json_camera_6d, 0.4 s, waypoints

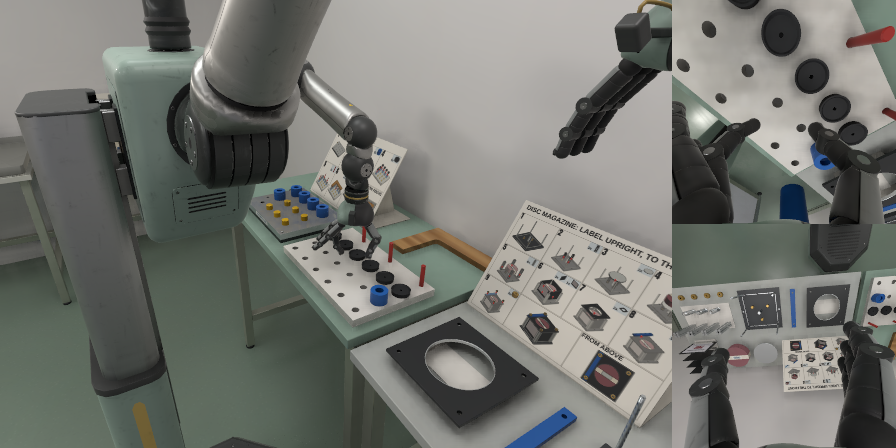R 313 -66 413, -1 90 45, -50 -39 77, 126, tips 0 -75 145, 23 74 147, 0 74 147, -23 74 147. L 48 71 1077, -1 89 45, 97 13 -22, 55, tips 0 38 144, 23 -102 129, 0 -35 146, -23 -100 131. Base. Camera 622, 1 -89 -45
{"right": {"position": [0.313, -0.066, 0.413], "rotation": [-0.867, 0.216, -0.450, -0.499, -0.390, 0.774], "gripper": 0.126, "thumb": [0.000, -0.075, 0.145], "index": [0.023, 0.074, 0.147], "middle": [0.000, 0.074, 0.147], "ring": [-0.023, 0.074, 0.147]}, "left": {"position": [0.048, 0.071, 1.077], "rotation": [0.257, -0.430, 0.866, 0.966, 0.126, -0.225], "gripper": 0.055, "thumb": [0.000, 0.038, 0.144], "index": [0.023, -0.102, 0.129], "middle": [0.000, -0.035, 0.146], "ring": [-0.023, -0.100, 0.131]}, "base": [0.000, 0.000, 0.000]}

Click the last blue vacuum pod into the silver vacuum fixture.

{"right": {"position": [0.313, -0.066, 0.412], "rotation": [-0.867, 0.216, -0.449, -0.498, -0.390, 0.774], "gripper": 0.126, "thumb": [0.000, -0.075, 0.145], "index": [0.023, 0.074, 0.147], "middle": [0.000, 0.074, 0.147], "ring": [-0.023, 0.074, 0.147]}, "left": {"position": [0.105, 0.130, 0.986], "rotation": [0.258, -0.429, 0.866, 0.966, 0.123, -0.227], "gripper": 0.055, "thumb": [0.000, 0.038, 0.144], "index": [0.023, -0.102, 0.129], "middle": [0.000, -0.035, 0.147], "ring": [-0.023, -0.103, 0.129]}, "base": [0.000, 0.000, 0.000]}
